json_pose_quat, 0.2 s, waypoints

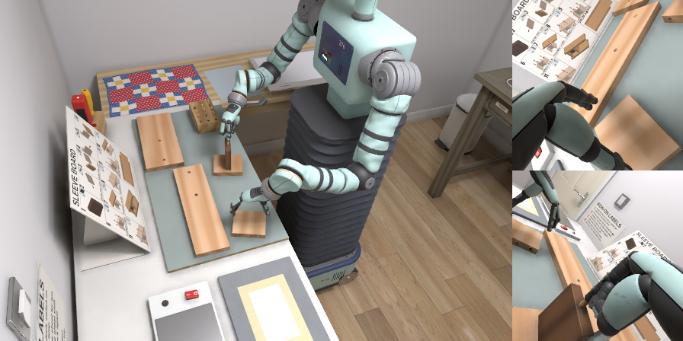R 427 10 1002, 21 29 -94, 74 58 34, 0, tips 18 37 68, 15 40 104, 5 36 63. L 447 282 943, 0 0 -100, -92 40 0, 81, tips 13 11 103, 18 -89 104, 4 -89 106. Base. Camera 746 980 1867, -29 -65 -70, -93 36 5
{"right": {"position": [0.427, 0.010, 1.002], "rotation": [0.033, 0.421, 0.889, 0.176], "gripper": 0.000, "thumb": [0.018, 0.037, 0.068], "index": [0.015, 0.040, 0.104], "middle": [0.005, 0.036, 0.063]}, "left": {"position": [0.447, 0.282, 0.943], "rotation": [0.001, -0.549, 0.836, -0.002], "gripper": 0.081, "thumb": [0.013, 0.011, 0.103], "index": [0.018, -0.089, 0.104], "middle": [0.004, -0.089, 0.106]}, "base": [0.000, 0.000, 0.000]}

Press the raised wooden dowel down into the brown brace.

{"right": {"position": [0.427, 0.010, 0.986], "rotation": [0.032, 0.421, 0.891, 0.167], "thumb": [0.018, 0.037, 0.067]}, "left": {"position": [0.449, 0.282, 0.942], "rotation": [0.002, -0.546, 0.838, 0.003], "thumb": [0.013, 0.012, 0.103], "index": [0.019, -0.089, 0.105], "middle": [0.004, -0.090, 0.106]}}
